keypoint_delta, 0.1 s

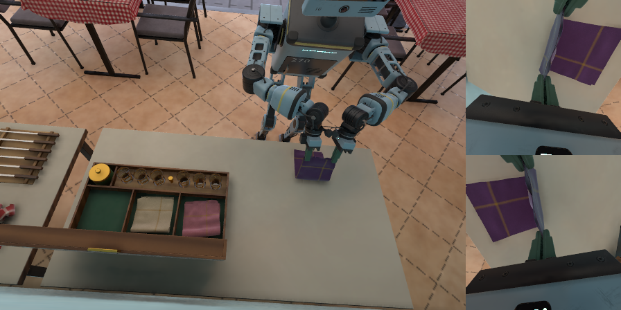R 376 894 517, 5 91 -41, -5 -41 -91, 2. L 492 893 510, -9 91 -40, 4 41 91, 2. Base. Camera 1022, 5 86 50, 100 -6 0

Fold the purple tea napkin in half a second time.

R501512514501499496501503504 L501512514500500498500504506 B500500500
